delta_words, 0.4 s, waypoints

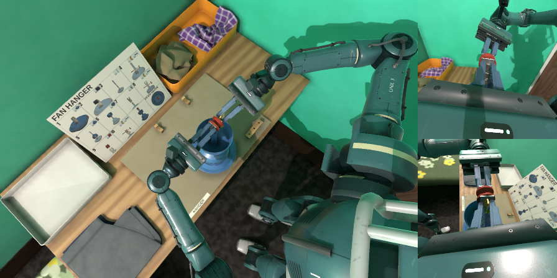R 42 690 288, -71 50 -49, -69 -34 64, 12. L 4 689 246, 68 1 73, 73 12 -68, 10. Base. Camera 1059, 0 95 30, 100 0 0

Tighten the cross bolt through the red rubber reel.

R left 1 tipaway 0 open 15 L right 1 tipaway 0 open 15 B500500500
